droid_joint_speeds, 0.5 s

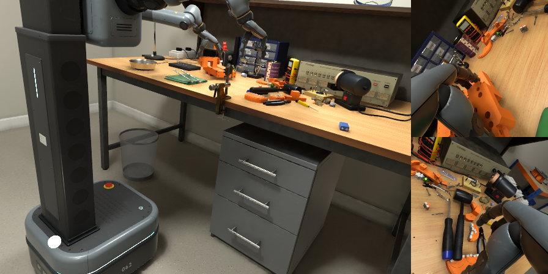R joints 68 90 -63 110 -116 83 -97, 544 -329 924, -1 0 -100, 71 -70 -1, 54, tips 17 -2 124, 28 94 125, 6 44 75, -13 41 67. L joints 71 40 -73 94 48 -57 41, 664 -12 863, 11 9 -99, -83 56 -4, 96, tips 17 14 121, 29 -109 122, 6 -108 124, -18 -102 121. Torso joints 555. Camera -538 -928 1044, 75 55 -38, 62 -78 10

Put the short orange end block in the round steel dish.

[0.00, 0.00, 0.00, 0.00, 0.00, 0.00, 0.00, 0.44, 0.000, 0.000, 0.000, 0.000, 0.000, 0.000, 0.000, 0.000, 0.000, 0.000, 0.000, 0.000, -0.29, 0.73, 0.09, 0.66, -0.05, 0.07, 0.09, 0.06, 0.000, 0.000, 0.000, 0.000, 0.000, 0.000, 0.000, 0.000, 0.000, 0.000, 0.000, 0.000, -0.002]
